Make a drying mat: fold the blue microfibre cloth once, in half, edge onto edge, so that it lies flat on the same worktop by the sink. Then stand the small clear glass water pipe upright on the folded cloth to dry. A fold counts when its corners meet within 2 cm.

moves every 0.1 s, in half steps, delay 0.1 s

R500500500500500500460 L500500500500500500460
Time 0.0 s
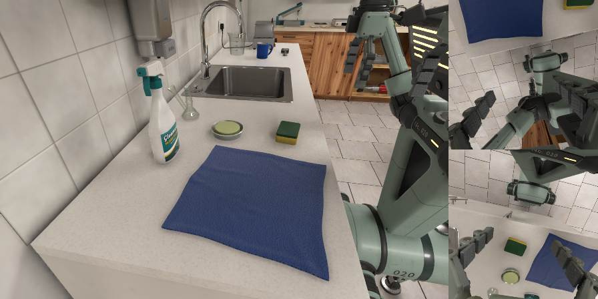C534 R586552412500600500480500402116e627512483 L590545348500600500520500598116e624518278

R491510489500516500460 L486510489500488500460
R478526468500538500460 L463528472500472500460
R470536454500552500500e492480456 L442544457500458500500
R467538451500556500500e495478451 L430552448500450500460
R468538455499556501460e478490459 L427552446500446500460
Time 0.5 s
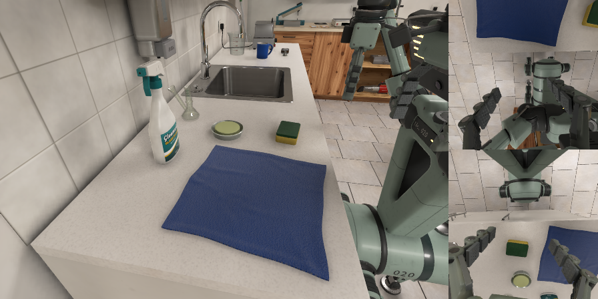C534 R581558405501600501452501413104e625509477 L580552341501600500495500600091e623521275

R468538455499556501460e468498464 L427552446499446501460
R470538454499556501460e477494455 L427554446499444501470
R470536454499556501470e488490449 L427554446500444503500
R471534458499556501500e492488448 L430550448500446503500
R474532464500556500500e491492455 L440544455499446501500
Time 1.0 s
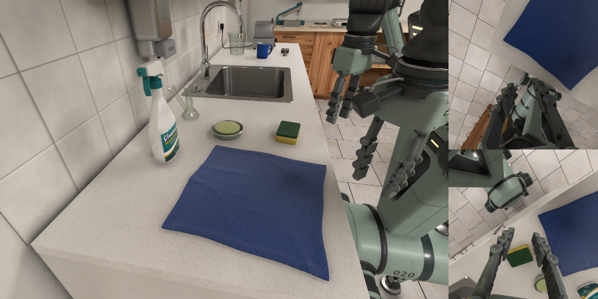C534 R573567393500600500416500446041e619507464 L562565328501600501450500587040e619528269

R477532466499556501500e480502466 L446542461499448501500
R477534466499556501500e480504466 L447544462499452501500
R476546462499556501500e485502455 L446554461499456501500
R473562459500554500500e485502444 L447564460499462501500
R474566464500552500500 L454564467499466501500
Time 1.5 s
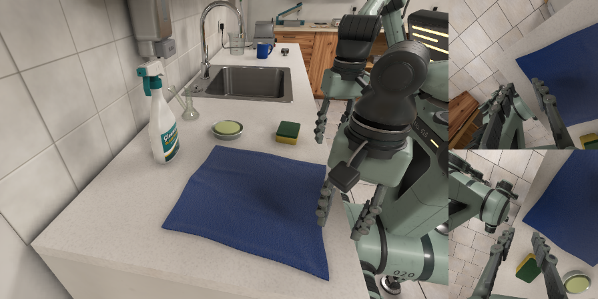C534 R565580382500600500400500502040e615506452 L545580315501600500414501551040e615530268

R481558473499550501500 L466554475499470501500
R491538486499536501500e490504482 L480534486500478503500
R497516494499516501500e491504497 L493514496
hold
hold
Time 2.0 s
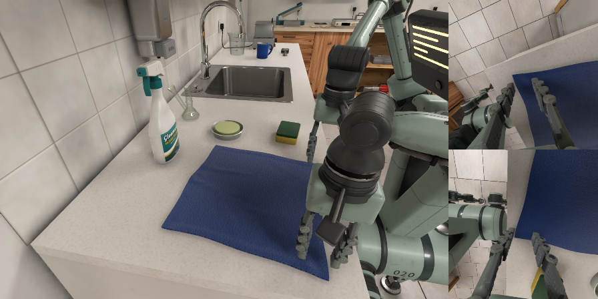C534 R562590377500600500406500534040e611507442 L538590310500600500406500533040e612533267

R501500501 L500500500
R503510500 L501510499
R503520500 L504520499
R500522500 L503522500
R500518500 L500518500
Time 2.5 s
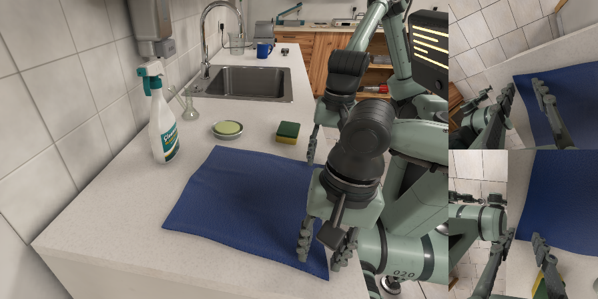C534 R562593377500600500406500534040e610508443 L539593310500600500406500534040e612534267

R500514500 L500514500
R500510500 L501510499
R500508500 L500508500
R500508500 L500508500499500499500
hold
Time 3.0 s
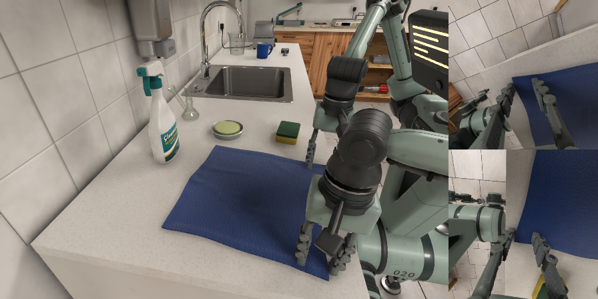C534 R562596377499600500406500534040e609508442 L539596310499600500406499534040e612535266

hold
hold
R501506499501498499490 L501506499500500497490
R501506499501498499490 L501506499500500497490
R501506499499500499490 L500508500501500499490
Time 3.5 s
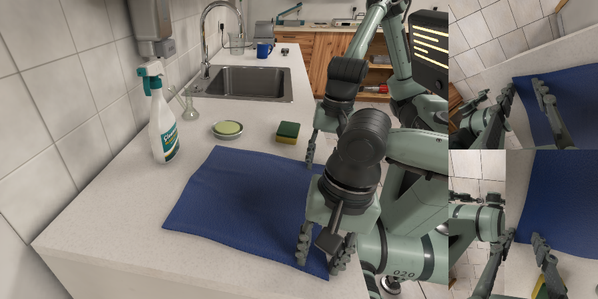C534 R562596377499600501406499533040e610508442 L539596310500600500406500534040e612535266

L500506500
R501504499 L501506499499500499490
R503504500500500497490 L501508499499500499490
R503506500500500497490 L501508499500500497490
R501506501501500499490 L501508499500500497490
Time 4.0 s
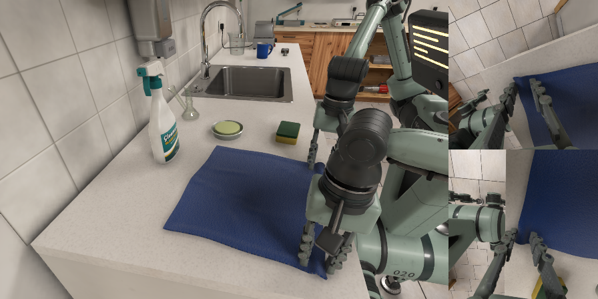C534 R562596377499600500406499533030e610508442 L539596311499600500406499533030e612535266

R500504500501500499490 L501508499500500497490
R501506499 L501506499499502499490
R501506499500500497490 L501508499499502499490
R503506500500500497490 L501508499500500497490
R503506500499500499490
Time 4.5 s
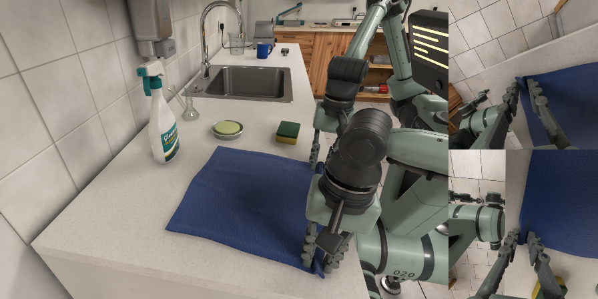C534 R562596377499600500406499533020e610508442 L539596311499600500406499534020e612535266

R501506499499500499490 L500508497500500497491
R500504500501500499494 L501506499499500499494
R500504500501500499494 L501506499499500499495
R501506499499500499494 L501508499
R503504500499500499495
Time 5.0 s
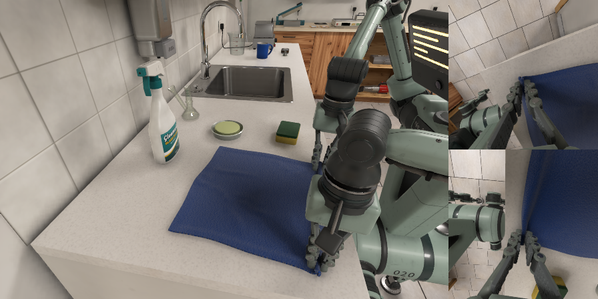C534 R562596377499600500406499533008e609508442 L539596311499600500406500534007e612535266

R503504500
hold
R500506500
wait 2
R492482503 L490484502
R479458507 L477460506500500500500
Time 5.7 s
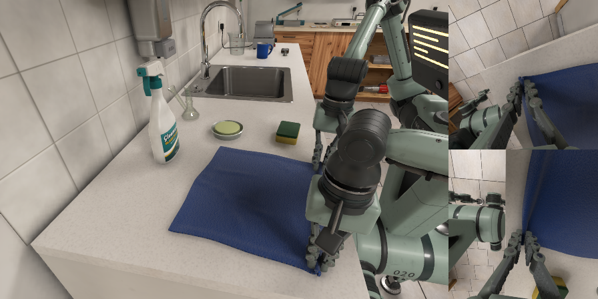C534 R562596377499600500406499533007e609508443 L539596311500600500406500534006e612535266

R463440512 L463442512501500501500
R453434516 L453434516500500503490
R438440520e486510494 L441438520501500504500
R428450525e477516489 L428450525503500506500
R421462526e466524486 L420462528503500506500
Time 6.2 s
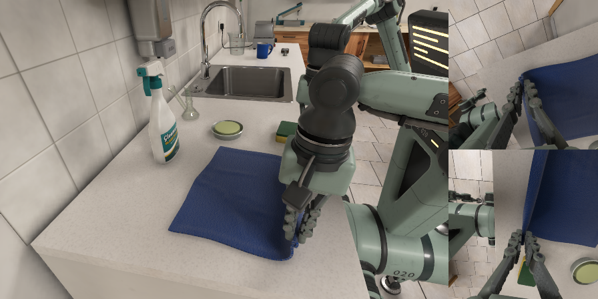C534 R551581380500600500406500533007e607510444 L528581314499600501406498534006e605526276

R415474529e459530482 L415474529501500507500e438492549
R411488531e453536479 L413488529501500507500e431510539
R411500528501498501500 L413500529501500507500e428524533
R411514528 L414514528501500507500e427534532
R414524528501500501500e445562479 L415524526e431536536
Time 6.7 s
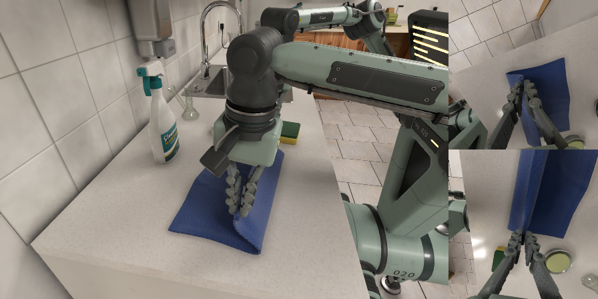C534 R525575389501600500406501533007e596519439 L503575323494600502406494534005e587526289

R417536528e443570484 L418536526503500506500
R424546526 L422546525
R438552520 L437550519
R451552516e467556488 L452550515
R465546510e474546495 L465544510e475528512
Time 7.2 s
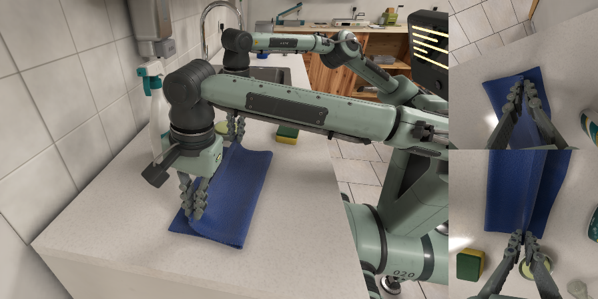C534 R507585396501600500406501533007e581537433 L484585330493600504406492534005e570535302

R476536507e484530496 L476536507e482526502
R489520503 L489520503500500503500e491516497
R497506500 L497506500
hold
hold
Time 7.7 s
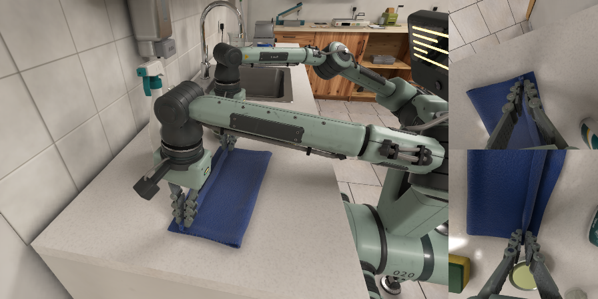C534 R501593398500600500406500533007e578545432 L479593332491600504406490534005e565540304

R500502500500500500537 L500500500500500500539
L500500500
hold
hold
hold
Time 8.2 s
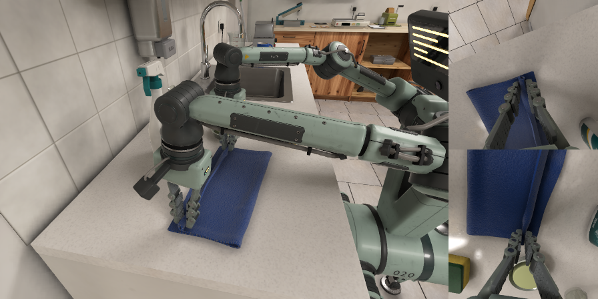C534 R501593398500600500406500533011e578545433 L479593332491600504406490534019e565540304

hold
hold
hold
hold
hold
R501494501 L500496500
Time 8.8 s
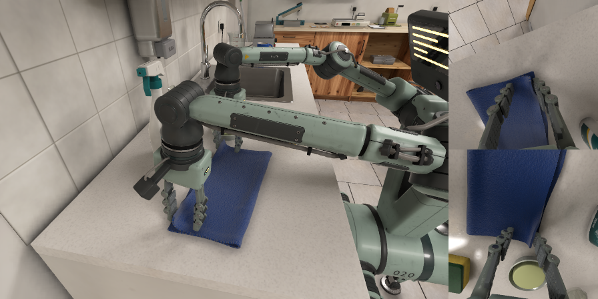C534 R501593398500600500406500533044e578545433 L479593332491600504406490534044e565540304

R501470507 L497472494e496504501
R502444516 L500446489e494508500
R493434533499504501500 L518436473e510496484
R485440550494508506500 L539436460e529480467
R481456554489518511500 L553444454e543476450
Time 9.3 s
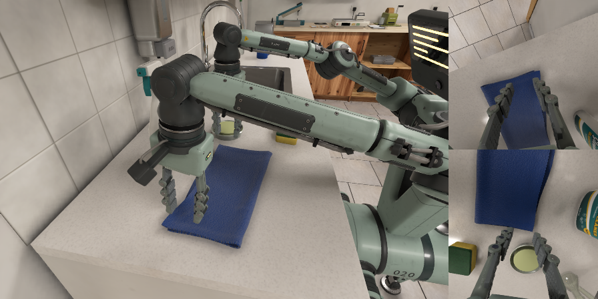C534 R500581403499600499406499535044e578544430 L481581327491599504406490534044e566540303

R478468551482528519500 L562456454e549482441
R474468558478532523500 L567462451e555488439
R468462572478534523500 L572462450e556492440
R464458582475534523500 L574460447e556496443
R463458587475534523500 L573462445e555500447
